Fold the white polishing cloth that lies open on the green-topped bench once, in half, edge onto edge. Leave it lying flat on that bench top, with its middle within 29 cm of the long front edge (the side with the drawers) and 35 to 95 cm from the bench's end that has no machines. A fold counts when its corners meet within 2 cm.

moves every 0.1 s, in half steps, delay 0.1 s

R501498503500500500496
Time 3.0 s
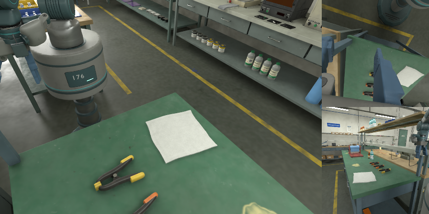C542 R397595383500600500583500556090e387468453

R531506511500496500500
R578518523500490500494
R613526532500488500500
R624528535498486499496
R621530535498486499500
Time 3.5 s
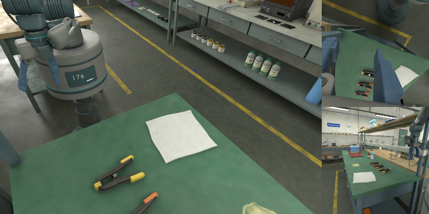C542 R414599387499600501579500561079e392469452

R620530537499486497496
R620528537501486498500
R621528535501486498496
R622530533499484497500
R619530534501484496496
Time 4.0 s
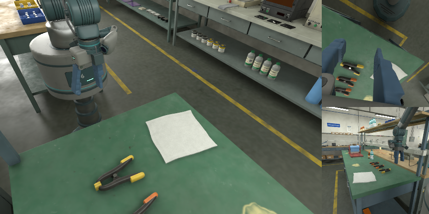C542 R446607396498600500570501571070e408473449

R619530534501486496500
R619528534499486497496
R621528535499486497500
R620530532499486497496
R620530532501486498500
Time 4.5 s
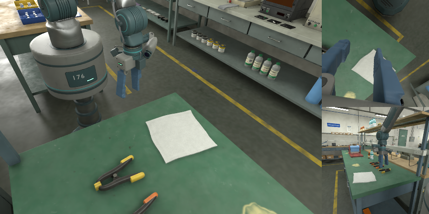C542 R477616404499600500560501580059e426481447

R619530534501486498496
R619528534501486496500
R618528533501486496496
R619528531499486497500
R619530531499486497496
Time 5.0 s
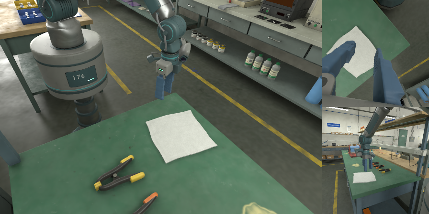C542 R509624413499600500550500587050e446495448

R619530531499484497500
R616530532499484497500
R585522523499490497500
R538508511
hold
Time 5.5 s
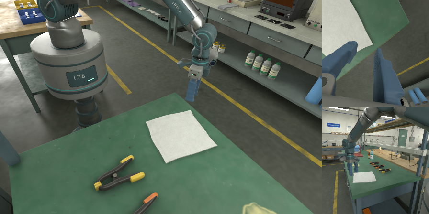C542 R537632420499600500540501592046e464513451

R497494498
R498498499501498498500
hold
hold
hold
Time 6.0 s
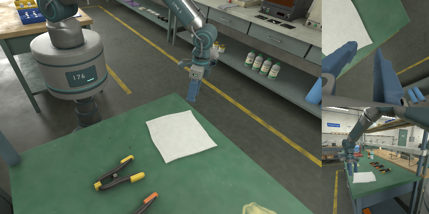C542 R537631420500600500539500592046e464514451

hold
R497496501
R494494501
R494492501
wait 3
R497534498500502500500
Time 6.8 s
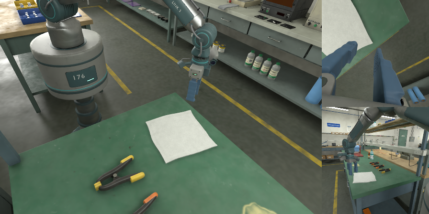C542 R536631420500600500539500592046e464513451

R494570494
R494588491500504500500
R496580492
R495558497
R496536499
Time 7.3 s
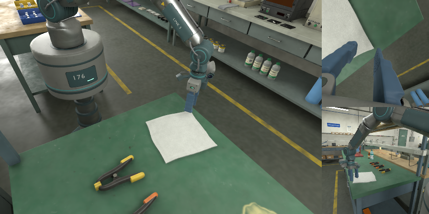C542 R536647418499600500541500591046e468524448

R497518501
R497514501
R500506500
hold
hold
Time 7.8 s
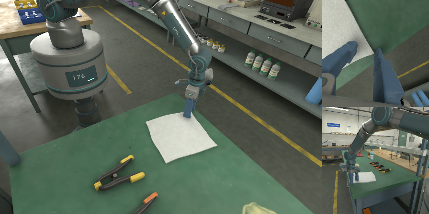C542 R536654418500600500541500591046e469528448

R495502497500500500495
R492502490500500500485
R491502484
R489502483500500500475
R488502482
R488502482497500501489
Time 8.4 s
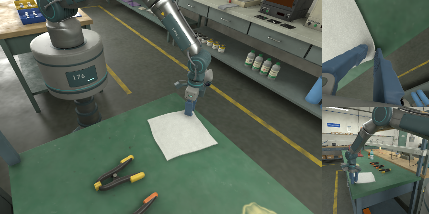C542 R535654416500600501541499591021e469528446

R488502482
R487502484500500500490
R488502485
R490502486
R489502488
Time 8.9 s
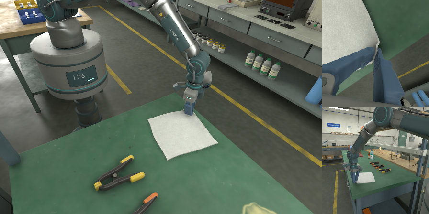C542 R534654413500600501541499591004e468528444

R491502489
hold
hold
hold
hold
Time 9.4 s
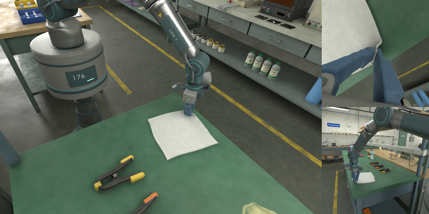C542 R533654411500600501541499591004e467528443

R486490481512500493500
R478478464525502488500
R475468454533502483500
R476470457534502485500
R473478458533502486500
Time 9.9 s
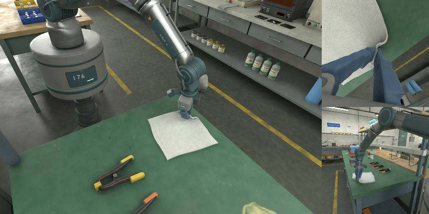C542 R529650404509598518541480589003e462527435

R471484457532506485500
R466488453527512485500
R462490453527516485500
R456492458526518486500
R451492465523522487500
